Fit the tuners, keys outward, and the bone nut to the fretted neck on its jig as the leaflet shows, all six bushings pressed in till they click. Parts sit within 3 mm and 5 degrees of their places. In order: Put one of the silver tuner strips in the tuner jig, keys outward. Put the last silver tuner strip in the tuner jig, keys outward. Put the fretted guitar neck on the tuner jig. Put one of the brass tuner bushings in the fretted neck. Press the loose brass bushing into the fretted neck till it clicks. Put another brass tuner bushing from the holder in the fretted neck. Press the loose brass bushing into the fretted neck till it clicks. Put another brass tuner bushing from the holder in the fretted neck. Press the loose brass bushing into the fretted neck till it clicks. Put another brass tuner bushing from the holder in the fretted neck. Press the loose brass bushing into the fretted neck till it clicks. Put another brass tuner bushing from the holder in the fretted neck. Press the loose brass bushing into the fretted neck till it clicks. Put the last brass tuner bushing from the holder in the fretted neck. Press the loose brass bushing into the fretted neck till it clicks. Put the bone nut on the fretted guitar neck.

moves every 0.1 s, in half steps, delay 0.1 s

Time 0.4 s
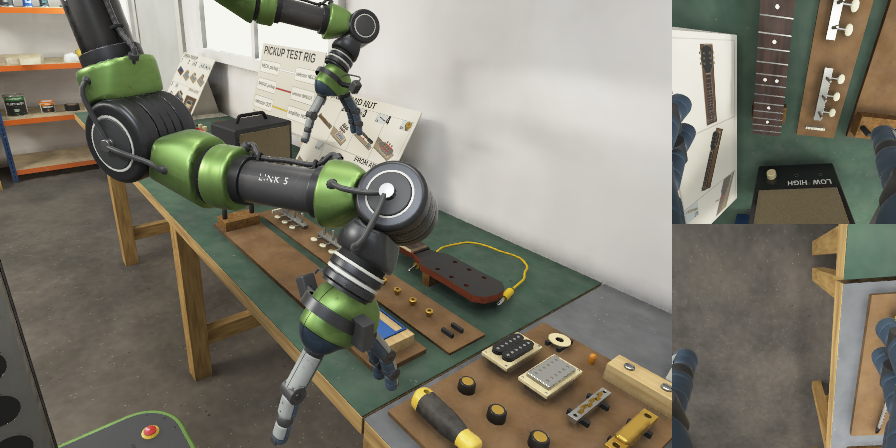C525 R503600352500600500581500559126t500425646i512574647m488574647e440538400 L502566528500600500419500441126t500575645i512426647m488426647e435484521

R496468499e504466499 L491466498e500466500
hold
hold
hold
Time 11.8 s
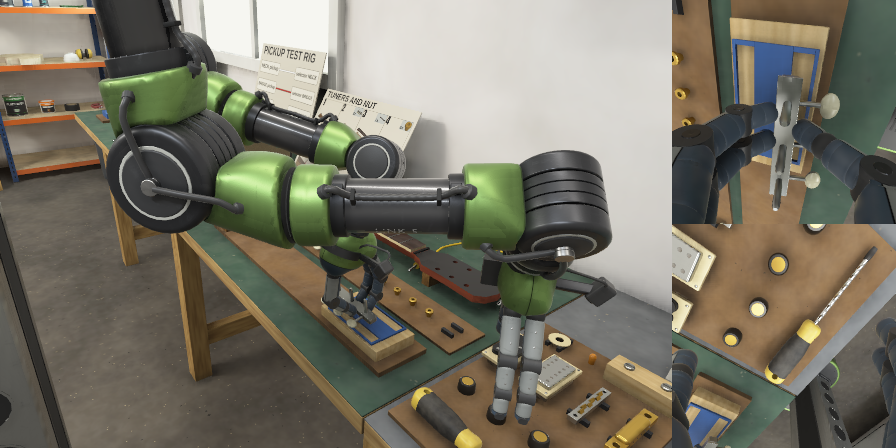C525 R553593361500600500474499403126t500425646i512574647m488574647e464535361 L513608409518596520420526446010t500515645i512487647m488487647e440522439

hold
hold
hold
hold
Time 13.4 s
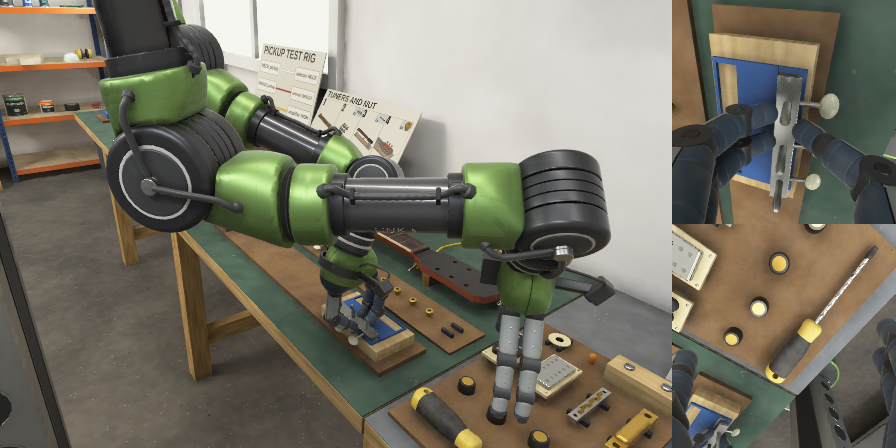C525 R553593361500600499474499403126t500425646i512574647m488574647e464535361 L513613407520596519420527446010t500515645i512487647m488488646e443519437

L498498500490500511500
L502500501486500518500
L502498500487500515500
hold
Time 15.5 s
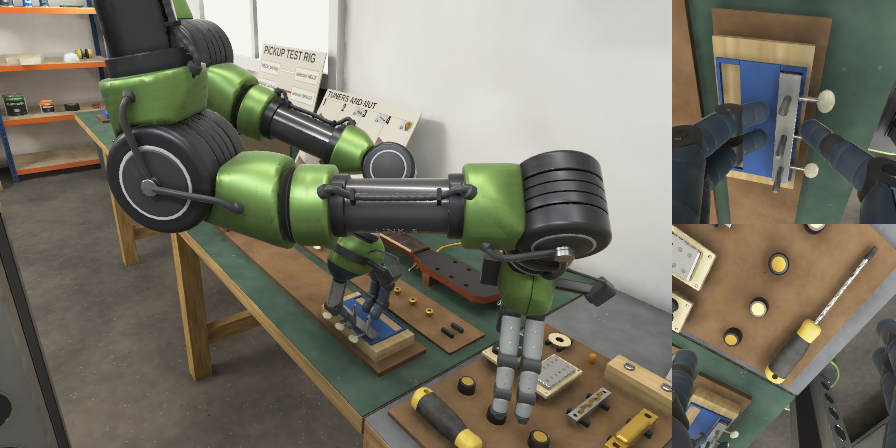C525 R553593361500600500474499403126t500425646i512574647m488574647e464535361 L514608407512599511418516444023t500521645i512481647m488481647e447517438

L489440564
L486464606
L482488640500500498500
L482502656
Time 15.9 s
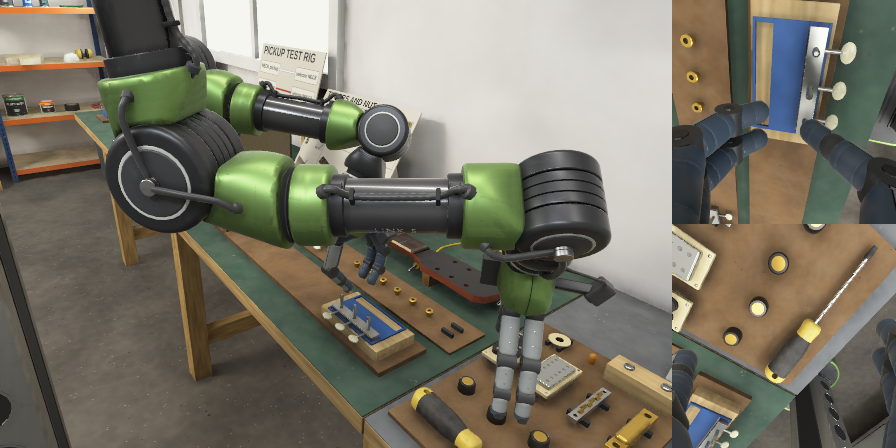C525 R553593361500600500474500403126t500425646i512574647m488574647e464535361 L512599419512599511418516444023t500521645i512481647m488481647e439524444

L481510661501500498500
L482514658501500498500
L480514659
L480512659501498498500
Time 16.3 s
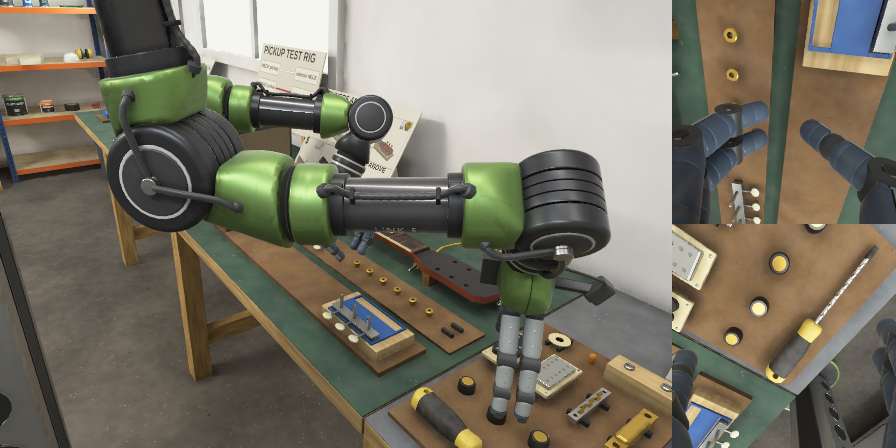C525 R553593361500600500474499403126t500425646i512574647m488574647e464535361 L509600447513599510419517444023t500521645i512481647m488481647e431528454

L480508659501498496500
L482510656
L482514648503500497500
L486522633
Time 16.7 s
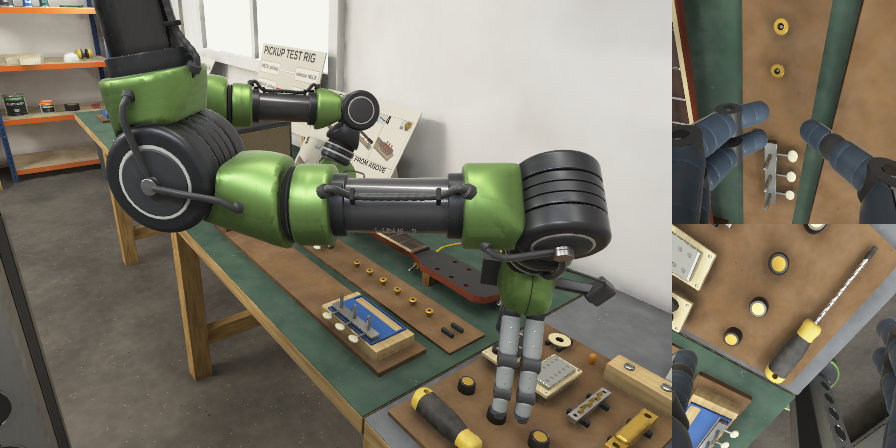C525 R553593361500600500474500403126t500425646i512574647m488574647e464535361 L506602474515598510419518444023t500521645i512481647m488481647e428529463

L490534595502500500500
L493540557
L495530524
L496516507
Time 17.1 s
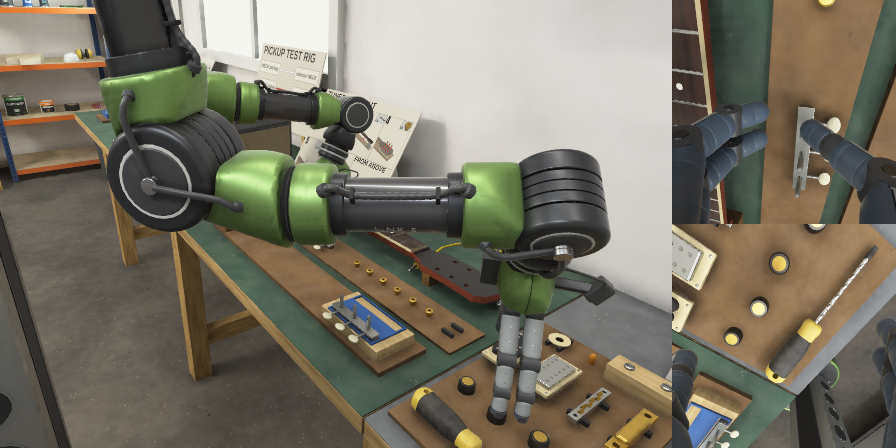C525 R553593361500600499474499403126t500425646i512574647m488574647e464535361 L505608490515598510419519444023t500521645i512481647m488481647e431528469

hold
hold
hold
L482498510500496498500
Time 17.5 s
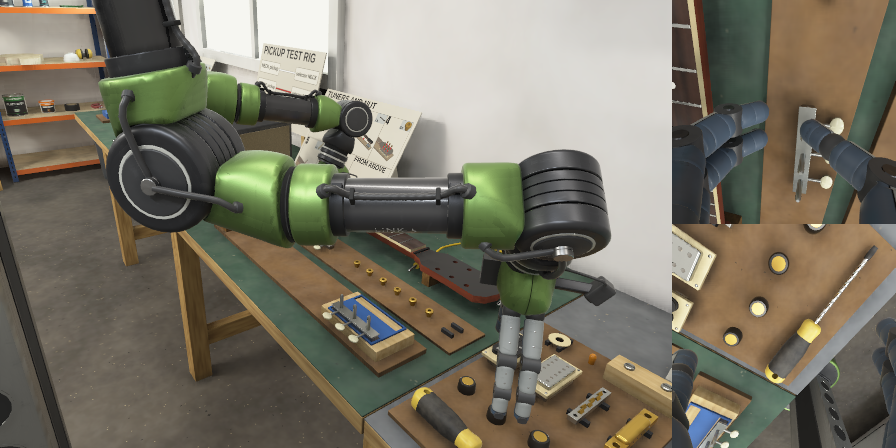C525 R553593361500600500474499403126t500425646i512574647m488574647e464535361 L505610491516598511419519444023t500521645i512481647m488481647e431527469

L467498518500494498500
L455498525500492498500
L456498523500492500500
L467498516
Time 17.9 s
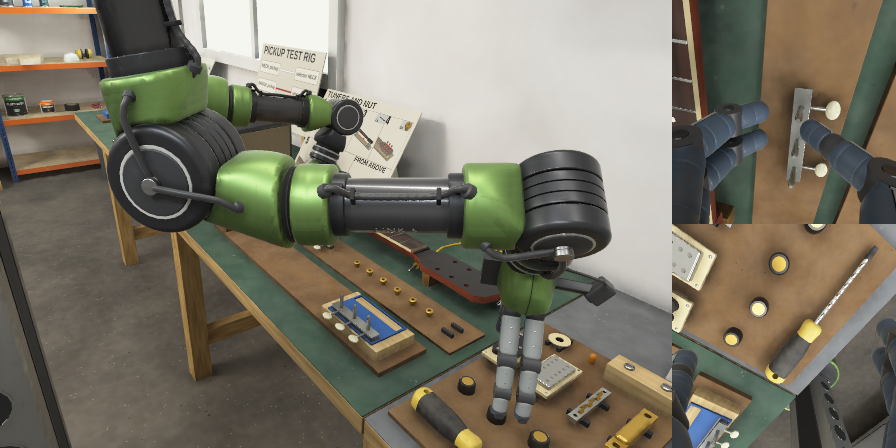C525 R553593361500600500474499403126t500425646i512574647m488574647e464535361 L500610494516598511422520441023t500521645i512481647m488481647e427529469

hold
hold
hold
L498514500497498505500
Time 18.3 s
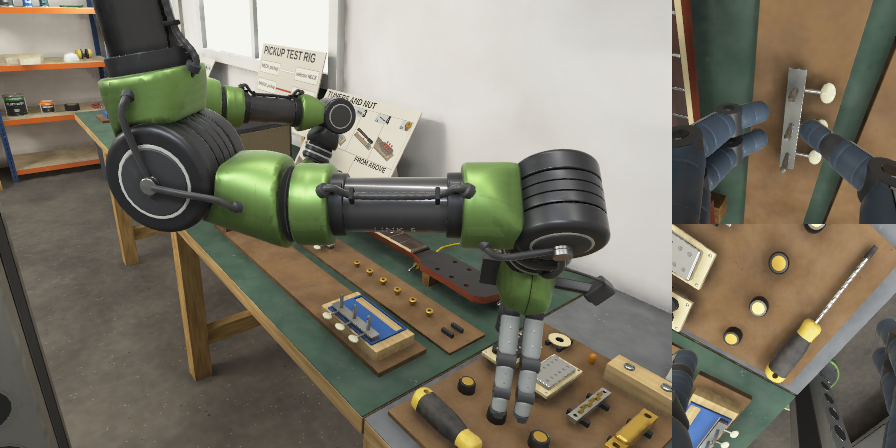C525 R553593361500600499474499403126t500425646i512574647m488574647e464535361 L497609495515598512423519440023t500521645i512481647m488481647e424530469

L498526500494498508500
L499536502493498512500
L500538502491500513500
L499538502491500513500
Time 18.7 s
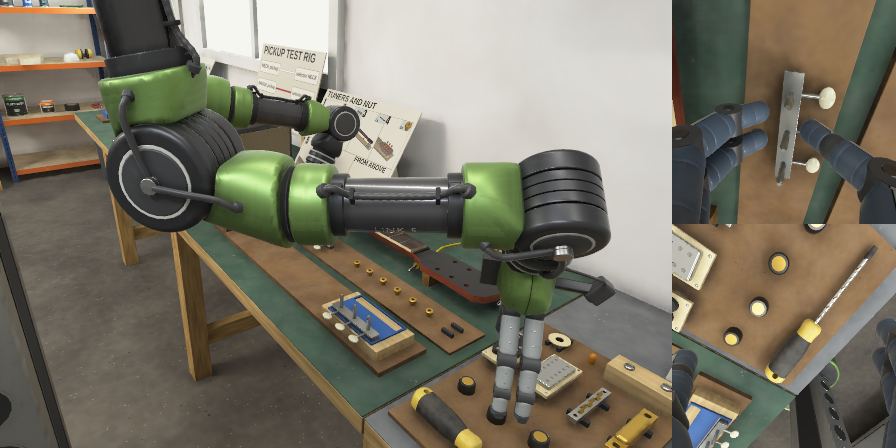C525 R553593361500600500474499403126t500425646i512574647m488574647e464535361 L497614495510599508422513438023t500521645i512481647m488481647e428529471

L496532501490500511500
L496520501
hold
hold
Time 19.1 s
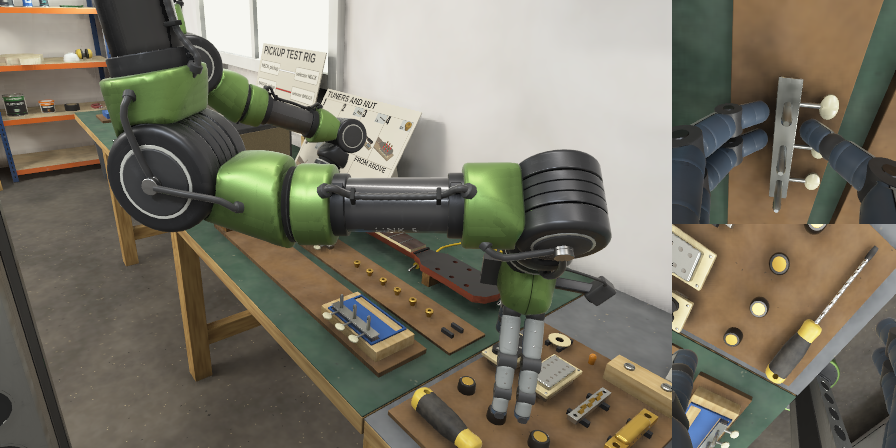C525 R553593361500600499474499403126t500425646i512574647m488574647e464535361 L497619496504600504422506438023t500521645i512481647m488481647e436524475

L496500499
Lt500500501
hold
hold
Lt500495500i500505500m500506500
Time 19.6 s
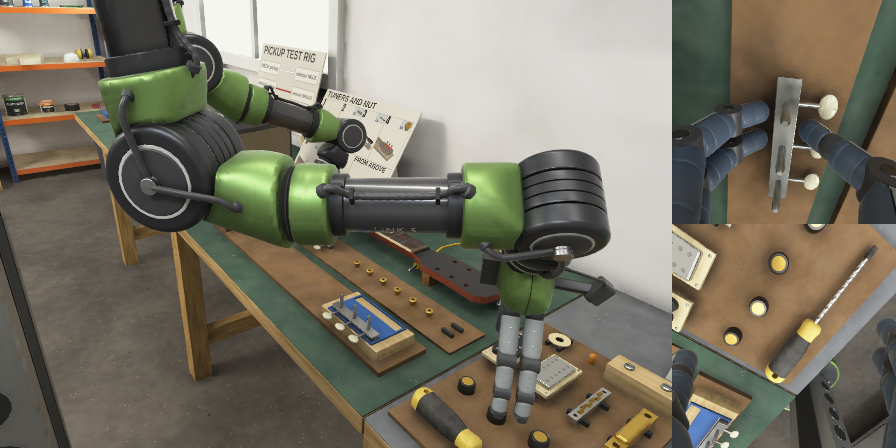C525 R553593361500600500474499403126t500425646i512574647m488574647e464535361 L497619495504600503422506438022t500520645i512481647m488481647e437524475

hold
Lt500495500i500506500
Lt500495500i500506500m500506500
Lt500499500i500501500m500502500
Lt500492496i500506497m500507497
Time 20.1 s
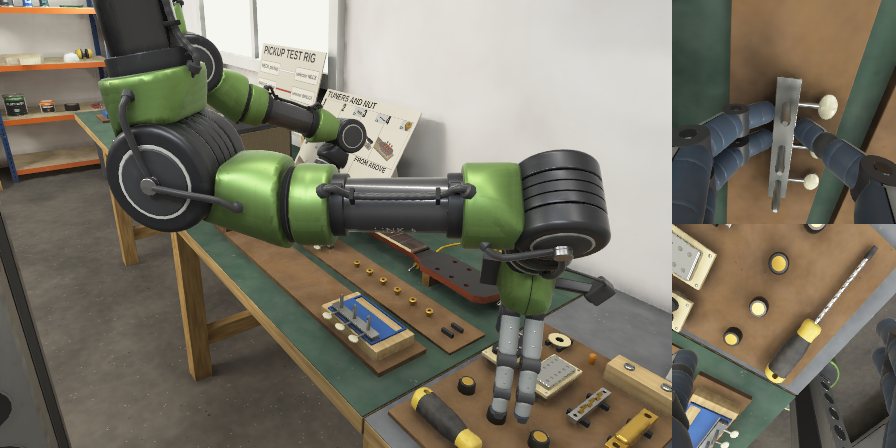C525 R553593361500600500474499403126t500425646i512574647m488574647e464535361 L497619495504600503422505438013t500516646i512486647m488486648e437524475

Lt500484492i500512494m500513494
Lt500479489i500516492m500517492
L498488500503500497500t500480491
L498464500506500490500t500481491
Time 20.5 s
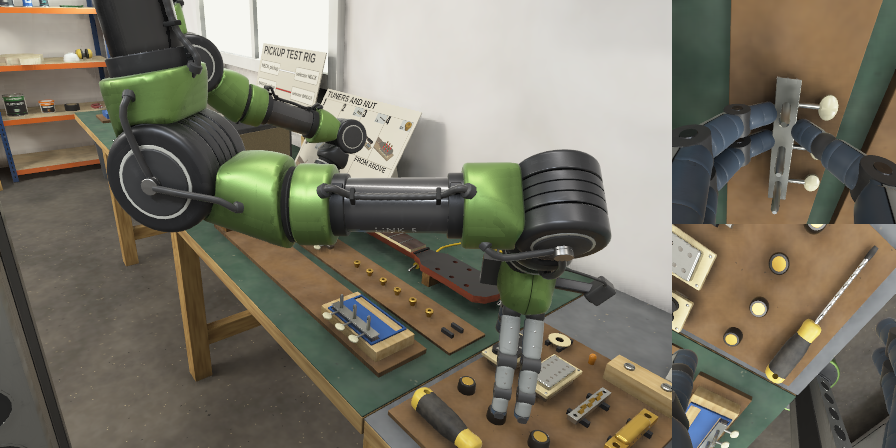C525 R553593361500600499474499403126t500425646i512574647m488574647e464535361 L497620495504600504422506438010t500514644i512487646m488487647e437524475

L498442499511502485500
L499424494513504478500i500515494
L503426487513514476500
L511442477509524477500
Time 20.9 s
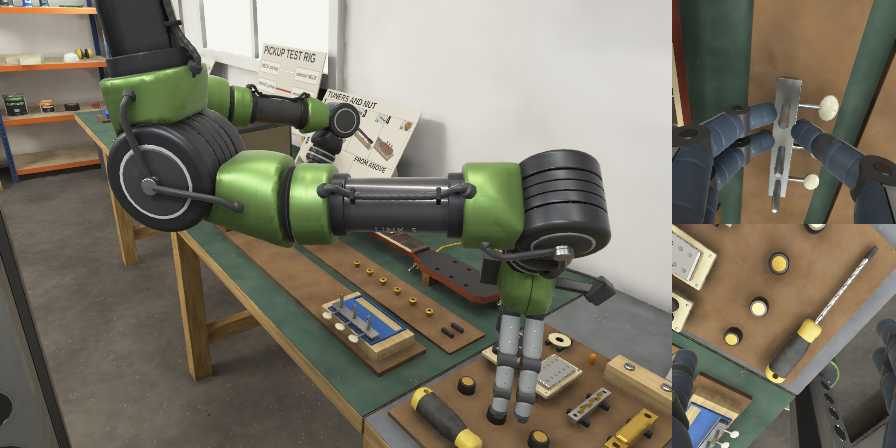C525 R553593361500600500474499403126t500425646i512574647m488574647e464535361 L497610495514599510422517440010t500514644i512487646m488487647e427529471

L521462468505536478500
L530478460501546479500
L535484450499558478500
L539488437497570478500
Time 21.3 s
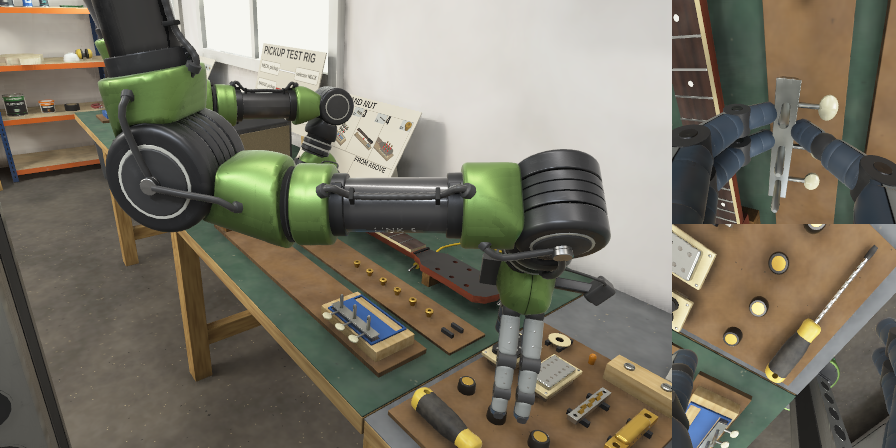C525 R553593361500600499474499403126t500425646i512574647m488574647e464535361 L502603489529595507414530459010t500514644i512487646m488487647e420532466

L538490427496578476500
L535490424498584476500
L531488423499586478500
L529486423501586479500
